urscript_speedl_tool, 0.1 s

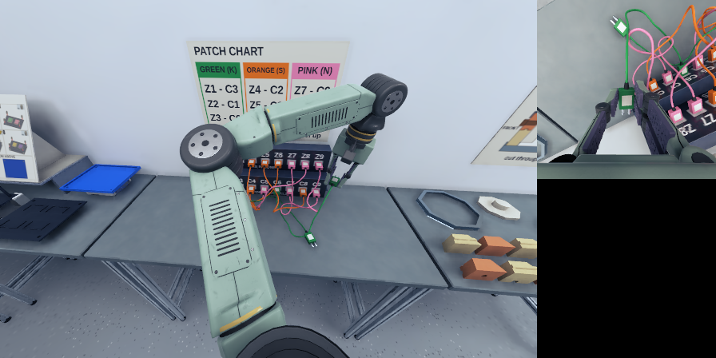R 203 339 423, -12 99 9, -85 -15 51, 25. Base. Camera 1360, 0 62 78, 100 0 0

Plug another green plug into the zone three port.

speedl(in_tool([0.142, 0.180, -0.001, 0.04, 0.11, -0.36]), a=5)
rq_move(255)
set_base([0.000, 0.000, 0.00])
